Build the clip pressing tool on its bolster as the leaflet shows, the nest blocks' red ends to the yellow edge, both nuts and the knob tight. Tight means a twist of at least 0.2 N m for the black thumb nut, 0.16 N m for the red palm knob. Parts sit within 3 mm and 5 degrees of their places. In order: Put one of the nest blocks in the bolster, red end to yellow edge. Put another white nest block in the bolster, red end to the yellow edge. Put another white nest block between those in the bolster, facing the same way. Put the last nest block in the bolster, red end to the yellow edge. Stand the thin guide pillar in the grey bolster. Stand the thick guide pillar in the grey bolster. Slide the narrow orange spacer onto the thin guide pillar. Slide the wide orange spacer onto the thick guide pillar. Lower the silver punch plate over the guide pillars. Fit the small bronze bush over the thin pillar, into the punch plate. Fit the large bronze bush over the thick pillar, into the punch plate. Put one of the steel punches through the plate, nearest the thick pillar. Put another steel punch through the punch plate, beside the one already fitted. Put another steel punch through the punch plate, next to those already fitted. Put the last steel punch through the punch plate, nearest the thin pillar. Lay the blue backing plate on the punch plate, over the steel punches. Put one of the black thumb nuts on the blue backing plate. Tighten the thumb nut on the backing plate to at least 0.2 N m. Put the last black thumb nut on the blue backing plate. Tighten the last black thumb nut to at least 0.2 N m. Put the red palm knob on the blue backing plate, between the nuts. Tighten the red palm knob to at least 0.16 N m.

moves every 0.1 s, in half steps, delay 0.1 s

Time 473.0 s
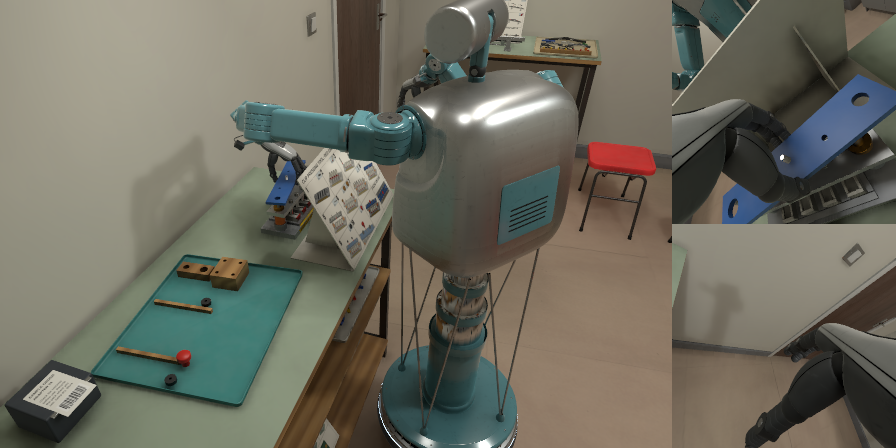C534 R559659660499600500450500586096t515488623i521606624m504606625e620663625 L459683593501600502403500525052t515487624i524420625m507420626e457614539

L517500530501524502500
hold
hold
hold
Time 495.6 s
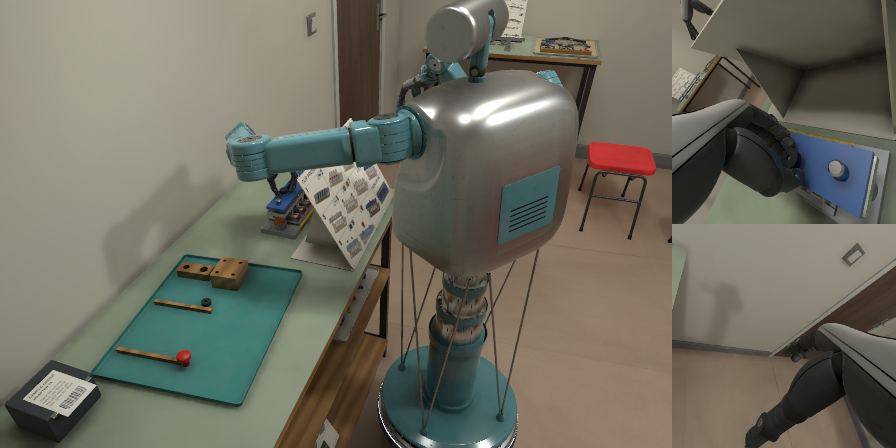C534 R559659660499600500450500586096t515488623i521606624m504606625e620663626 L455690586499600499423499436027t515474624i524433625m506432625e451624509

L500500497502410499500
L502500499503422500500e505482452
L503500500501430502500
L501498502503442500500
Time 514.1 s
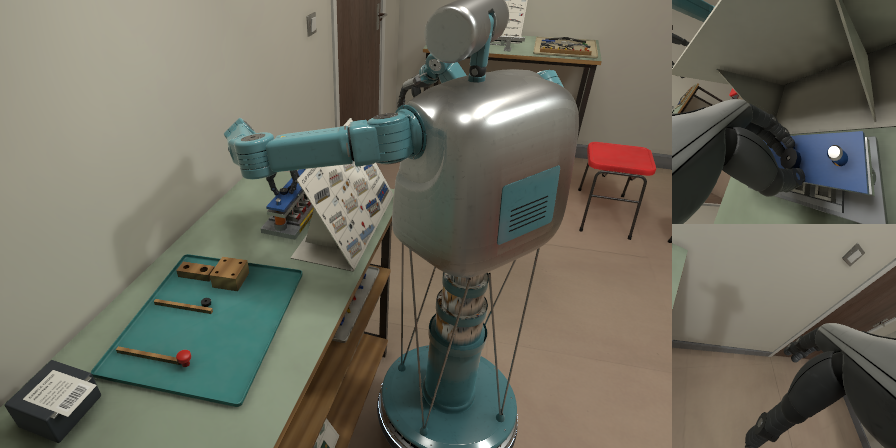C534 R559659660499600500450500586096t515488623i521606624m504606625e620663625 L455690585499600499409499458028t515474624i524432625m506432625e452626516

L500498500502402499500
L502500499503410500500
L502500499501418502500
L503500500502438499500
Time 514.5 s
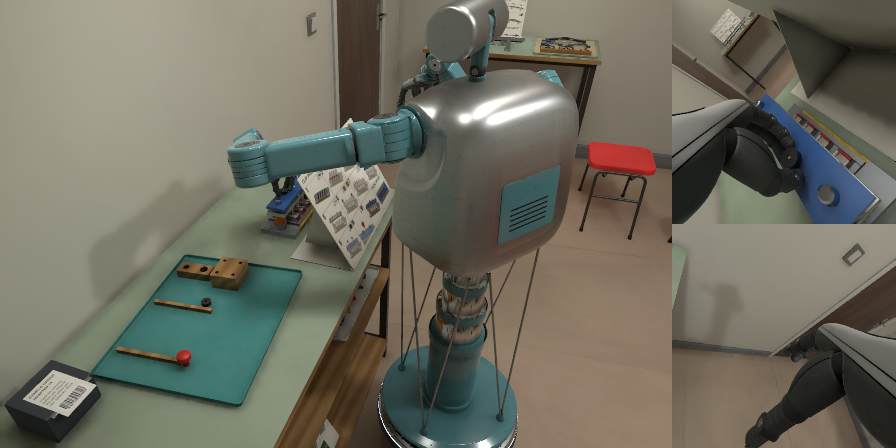C534 R559659660499600500450500586096t515488623i521606624m504606625e620663625 L455690585499600499463499407029t515475624i524431625m506431625e451621497

L503498500503470498500
hold
L500500500
hold
L500500500500502500500t500496500i500504500m500504500
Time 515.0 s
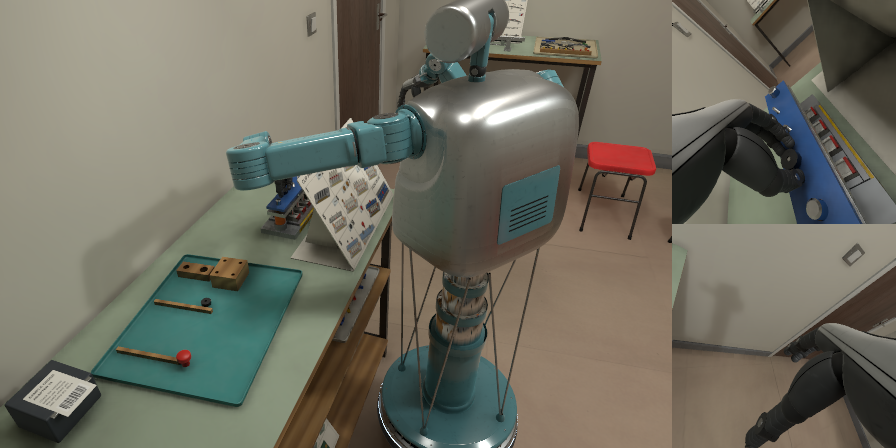C534 R559659660499600500450500586096t515488623i521606624m504606625e620663625 L455690586500600500476500403029t515475624i524431625m506431625e452621494

L500500500500506500500
L500500500500510500500t500496500m500504500
L500500500500512500500t500501500i500499500m500499500
L500500500498528501500t501491498i499503500m500503499
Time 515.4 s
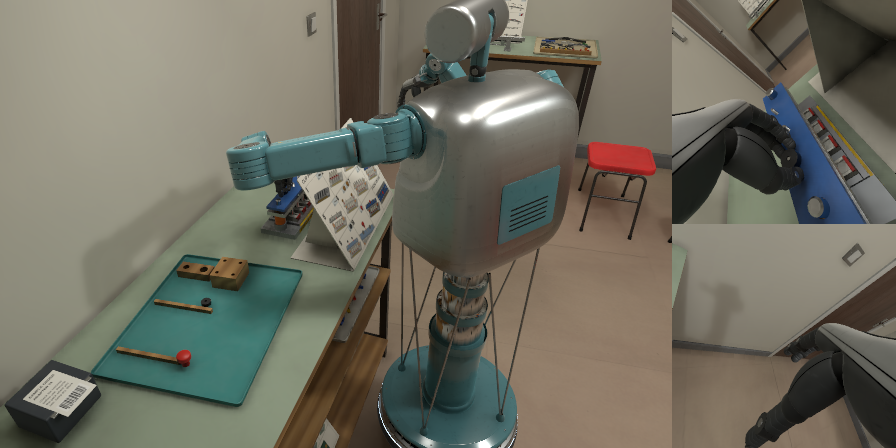C534 R559659660499600500450499586096t515488623i521606624m504606625e620663625 L455690585500600500470500405023t515472624i524435625m506435625e452621495

L500502500498558501500t502478493i498509497m500509496
L501502502500580500500t504467486i498516495m499515493
L501500502500596500500t503468485i498515494m499515493
L501500502500608500500t503469487i498515495m499515494
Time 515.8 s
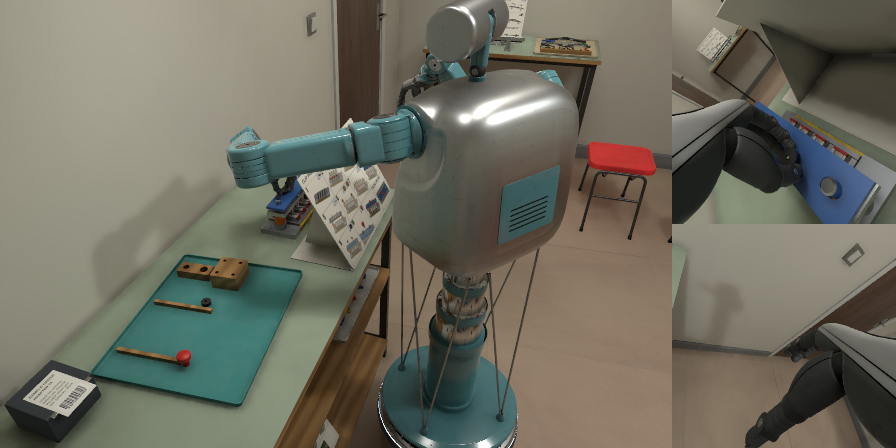C534 R559659660499600500450499586096t515488623i521606624m504606625e620663625 L455690585499600500425499433016t516468623i524436625m506437624e451625505

L502500503500614500500t502472488m500514494
L504500502500614500500t502474489i498513495m500513495e514508613
L503500500498614501500t501477491i498511496m500510496
L502500499498614501500t501481493i498509497m500508497e527492603
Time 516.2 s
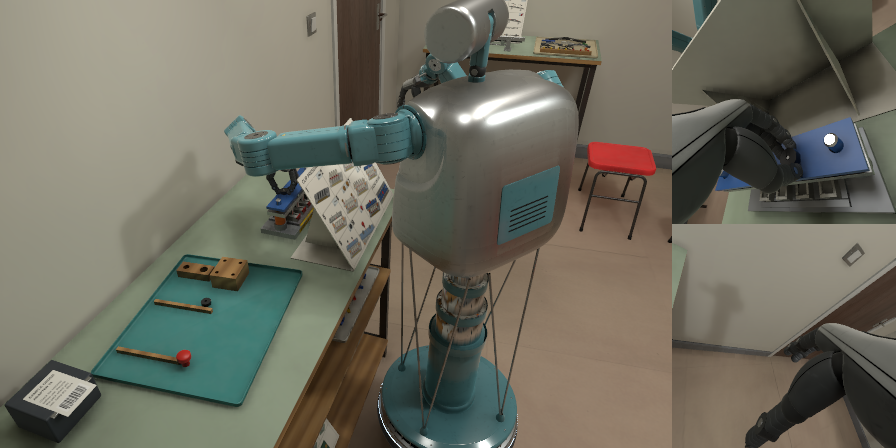C534 R559660660499600500450499586096t515488623i521606624m504606625e620663626 L455690585500600501400500500016t516468624i524437624m506438624e453627522

L502500499498614501500t500483494i498508498m500507497
L500500500497612502500t500484495i499507498m500506498
L500500500497612502500t500485495
L500500500500608503500i499506498e512484531
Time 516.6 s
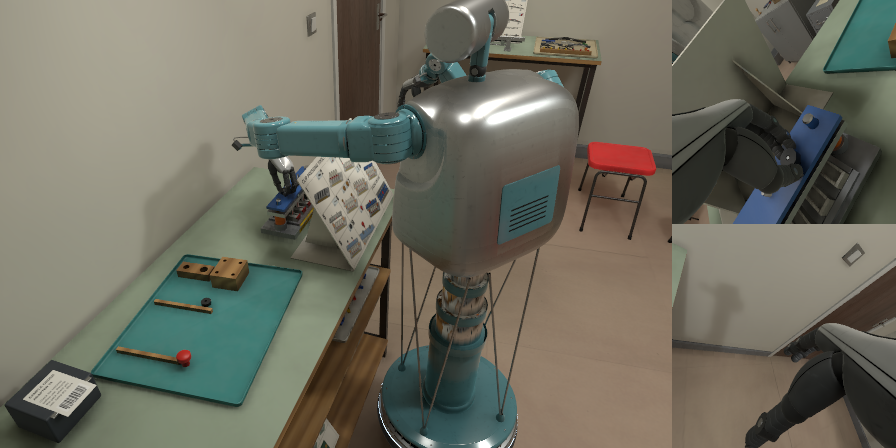C534 R559660660499600500450500586096t515488623i521606624m504606625e620663625 L455690586501600501432500574017t516469624i524437625m506437624e459626540

L500500497500572503500
L500498497498530501500t500483495i498508498m500507498
L499500498498506501500t500482494m500508497
hold
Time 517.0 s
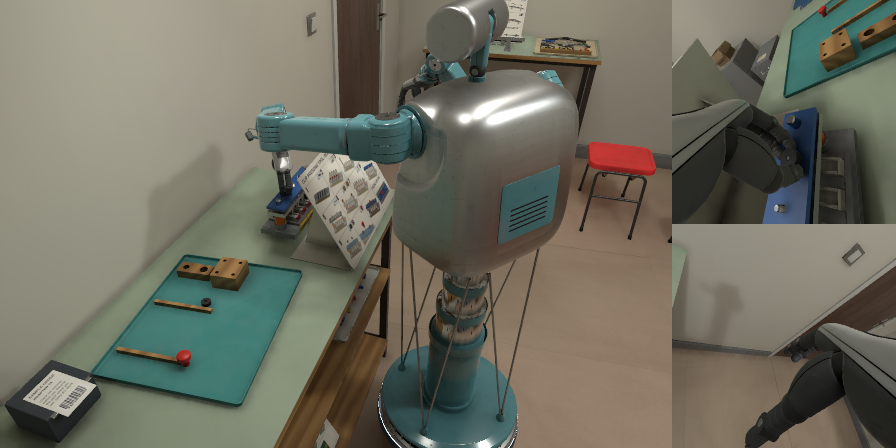C534 R559660660499600500450500586096t515488623i521606624m504606625e620663626 L455690586501600500470500595017t516469624i524437625m505437625e460624544

hold
L499500498500496500500t500488496i499505498m500505498
L499500498500486500500t500497500i500501500m500501500
L499500498500454500500t500501500i500499500m500499500
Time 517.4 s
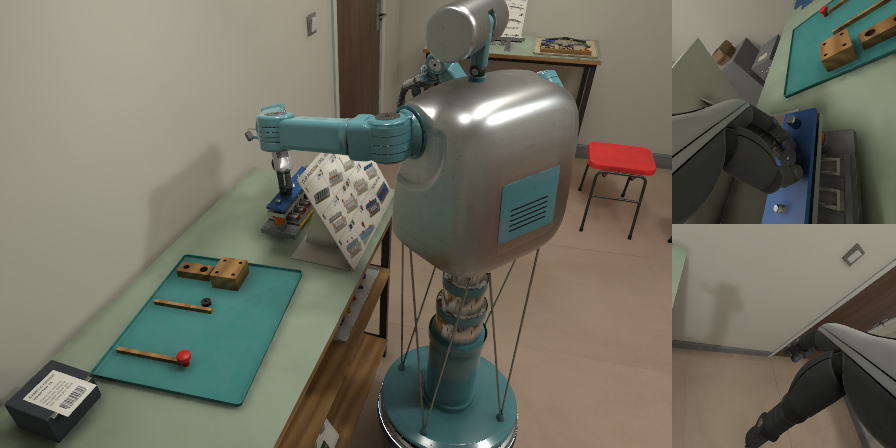C534 R559659660499600500450499586096t515488623i521606624m504606625e620663626 L455690585500600500467500595018t515470624i523437625m505437625e460624544

L499500498500420500500t501501500i500498500m500499500
L499500498500404500500t501501500i500498500m500498500
L500500500500402500500t501502500i500497500m500497500e480504455
L500500500500402500500
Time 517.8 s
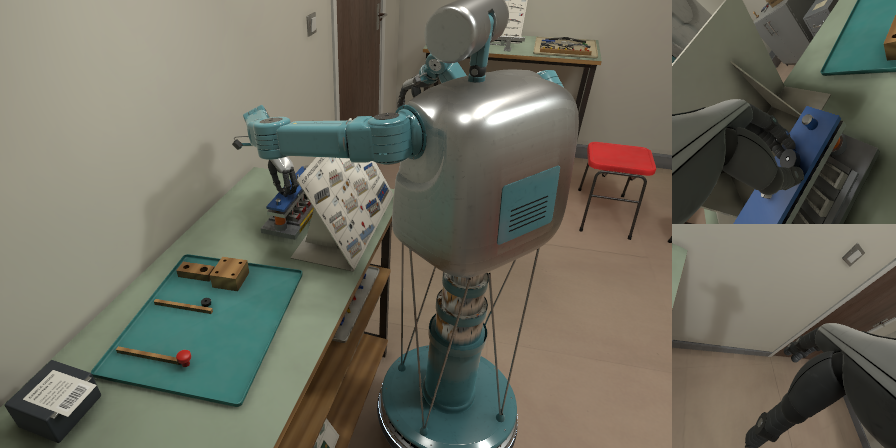C534 R559660660499600500450500586096t515488623i521606624m504606625e620663626 L455690585500600500421500561023t515472624i524434625m505435625e459626541

L500500500500402500500i500499500
L500500500502402499500t500501500i500499500m500499500e474498415
L500500500502402499500t500501500m501498500
L502498499502402499500
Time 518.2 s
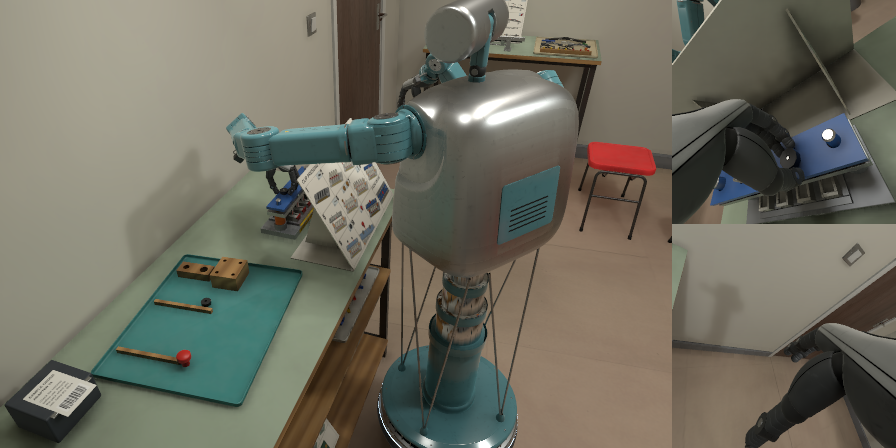C534 R559660660499600500450500586096t515488623i521606624m504606625e620663625 L455690585499600500400499493026t515474624i524432625m505433625e453626526

L502500499502402499500t500501500i500499500
L500500500503402500500
L500500500503404500500t500501500e499478417
L502498499502410499500
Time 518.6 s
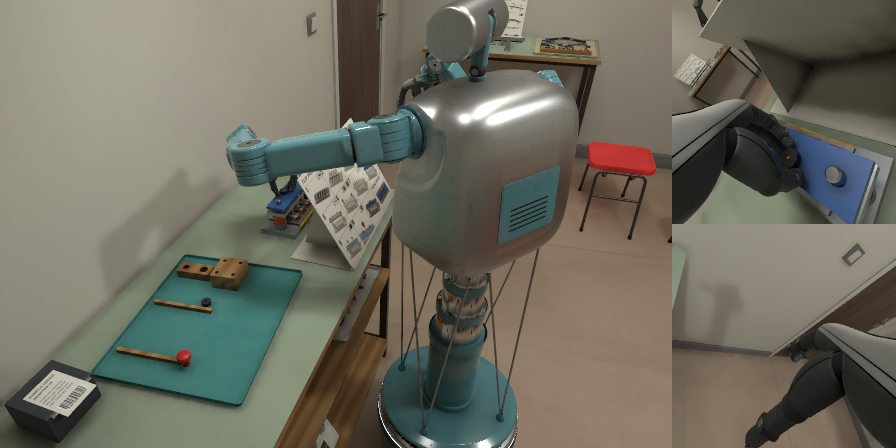C534 R559659660499600500450500586096t515488623i521606624m504606625e620663625 L455690585499600499430499428028t515474624i524431625m506431625e451625506

L502500499500416500500
L503500500503438500500
L504498502504470499500
hold
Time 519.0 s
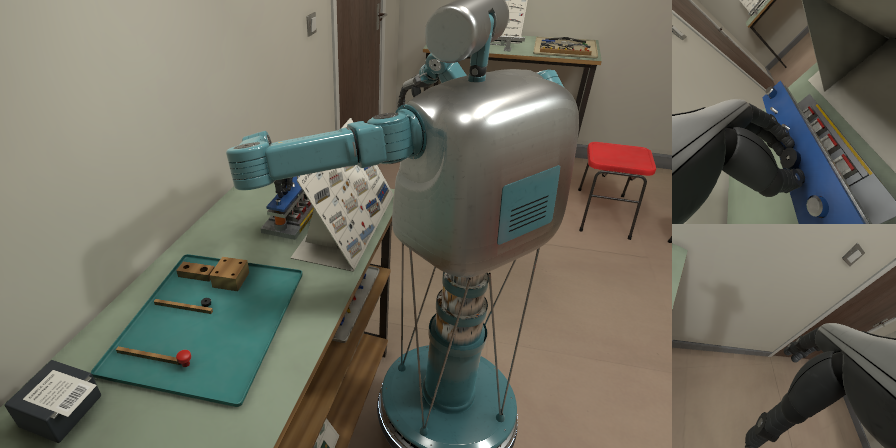C534 R559659660499600500450500586096t515488623i521606624m504606625e620663625 L455690585500600500475500403029t515475624i524431625m506431625e452621495

hold
hold
L500500500500504500500t500496500i500503500m500504500
L500500500500508500500
L500500500500512500500t500496500i500504500m500504500
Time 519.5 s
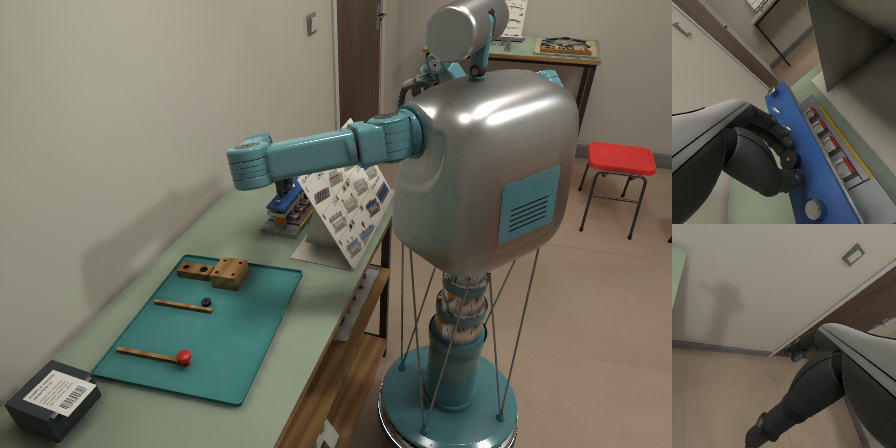C534 R559659660499600500450499586096t515488623i521606624m504606625e620663625 L455690585500600500476500403027t515474624i524432625m506432625e452621494

L500500500498518501500t500501500i500504500m500503500
L498500501498544501500t500493498i500502499m500503499
L498500501500572500500t502478493i499508497m499509496
L500500500499590498500t503466486i498514495m499514493
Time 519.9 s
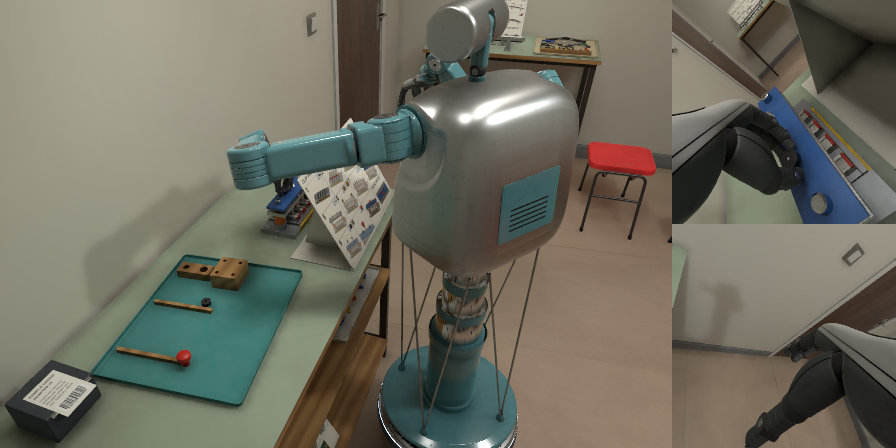C534 R559659660499600500450499586096t515488623i521606624m504606625e620663625 L455690585499600500458499409021t515472624i524436625m506436625e451622497

L501500502500602500500i498515494m499514493
L504500502500610500500i498517495m500514494
L504500502500612500500t502472488i497516495
L503500500498614501500t501474489i497514495m500512495e519504612
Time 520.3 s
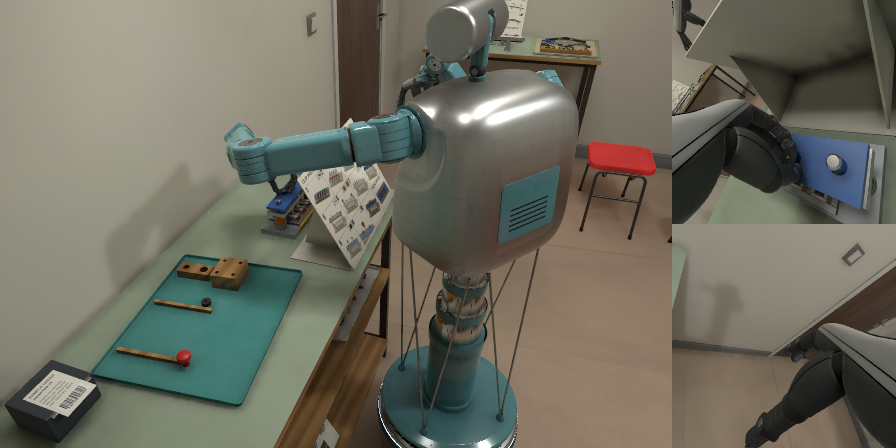C534 R559659660499600500450499586096t515488623i521606624m504606625e620663625 L455690585500600501409500459016t516468623i524436624m505438624e451627513

L503500500498614501500t501477491i498511496m500510496
L500500500500614503500t500481493i499509497m500508497e529492595
L500500500500614503500t499483495m501506498
L500500500498614504500t499485495i498508498
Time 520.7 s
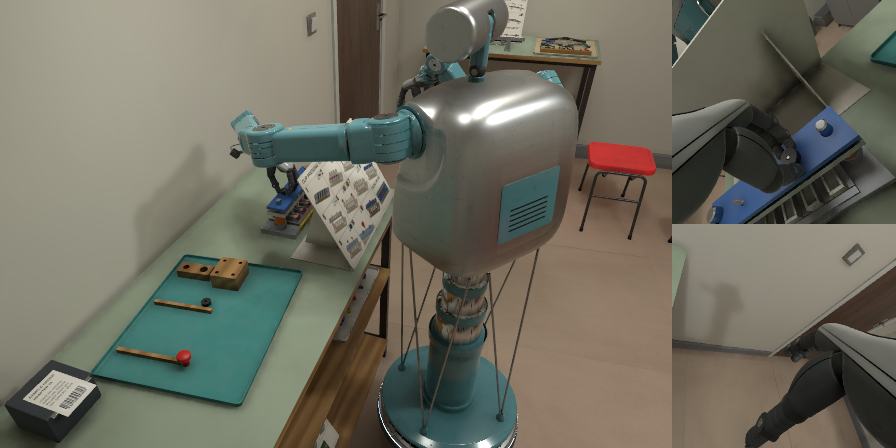C534 R559659660499600500450499586096t515488623i521606624m504606625e620663626 L455690585501600501409500541017t517469624i524436625m506438624e456627535

L499500498498614504500t499486496i498507498m500505498e518486542
L499500498500592503500t499487496e506478523
L499500498498548501500
L499500498498514501500t499485495
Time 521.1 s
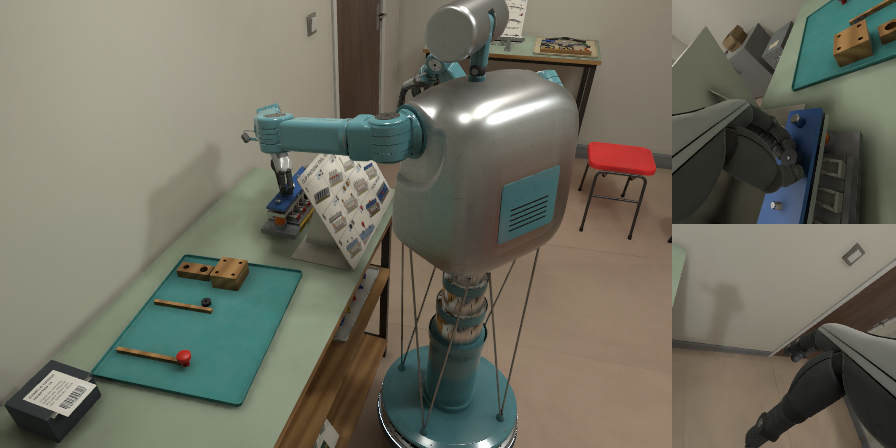C534 R559660660499600500450500586096t515488623i521606624m504606625e620663625 L455690585501600501463499593018t516470624i524436625m506438624e460624544

Lt499483495i499508498m500506498
Lt499482494i499509497
Lt500490498i499505499m500504499
L499500498500494500500t501499500i499500500m500501500
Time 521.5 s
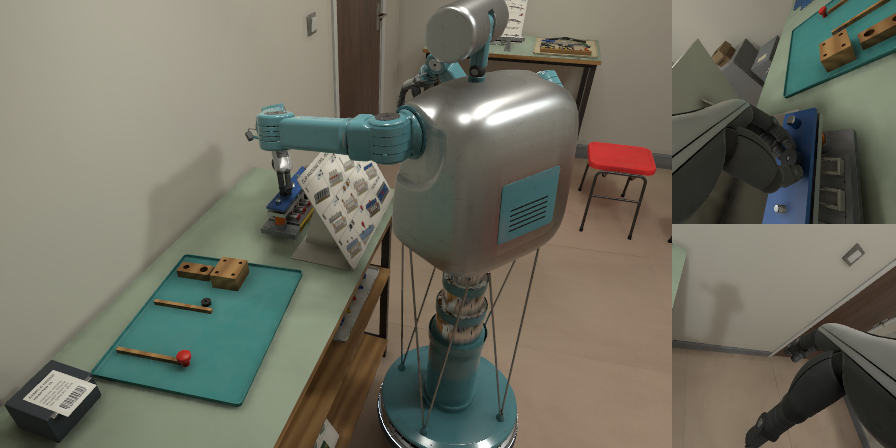C534 R559659660499600500450499586096t515488623i521606624m504606625e620663626 L455690585500600500469500595018t515469624i524436625m506438625e460623545

L499500498500474500500t501501500i500499500m500499500
L499500498500440500500t501501500i500498500m500498500
L498500501500414500500t501501500i500497500m500498500
L498500501500402500500t501501499m500498499e484506464
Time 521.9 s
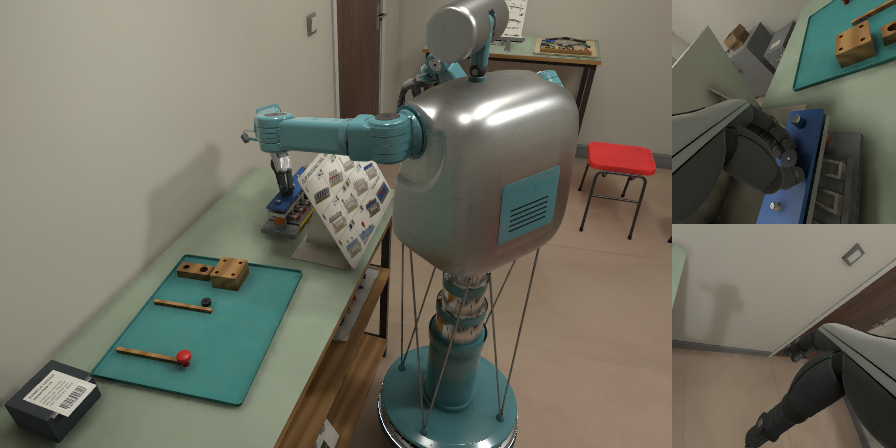C534 R559659660499600500450499586096t515488623i521606624m504606625e620663626 L455689585500600500450500586022t515472624i524435625m506436625e460625543

L500500500500400500500i500499500
L500500500500402500500t500502500m500498500
L500500500500402500500e474500423
L500500500502402499500t499501501i500499501m500498501
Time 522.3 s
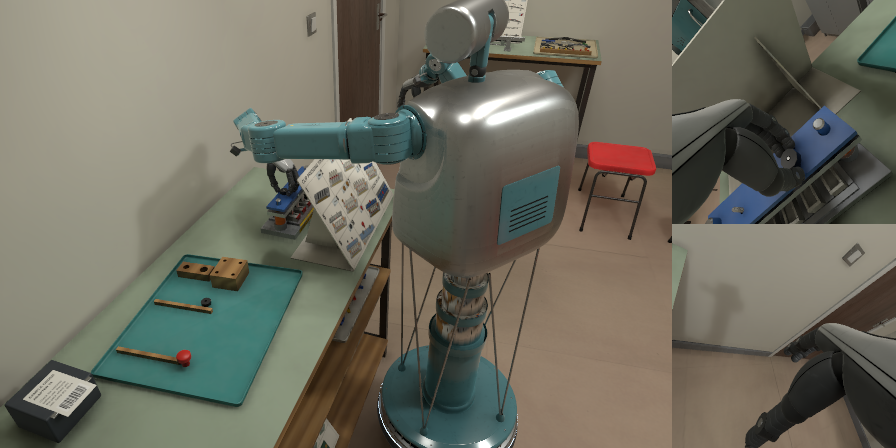C534 R559659660499600500450499586096t515488623i521606624m504606625e620663626 L455690585500600500405500531025t516473624i523433625m506434624e456626534

L500500500502402499500t499501500i500499500
L499498498502402499500
L499498498503402500500m501499500e491484401
L500500500503402500500
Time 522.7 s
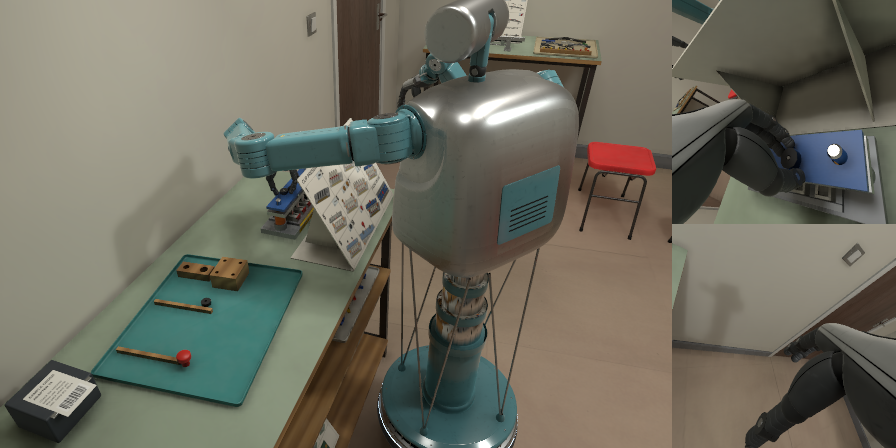C534 R559660660499600500450500586096t515488623i521606624m504606625e620663625 L455690585500600499408499460028t515475624i523432625m506432625e451626514

L502500499502406499500
L502500499502412499500
L503500500503422500500
L503498500503452500500
